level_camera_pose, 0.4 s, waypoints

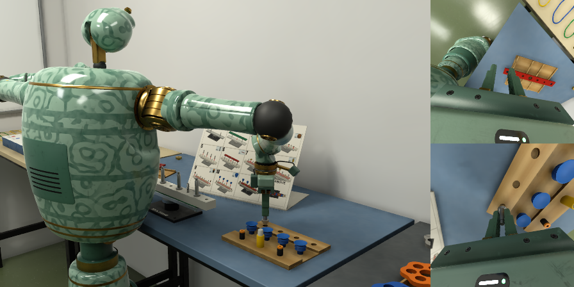R 147 527 1352, 0 100 0, -9 0 -100, 11. L -494 358 1769, -1 100 -1, 40 1 92, 26. Base. Camera 586, 0 23 97, 100 1 0
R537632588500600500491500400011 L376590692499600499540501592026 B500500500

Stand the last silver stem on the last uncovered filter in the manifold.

R527613623500600500491500400000
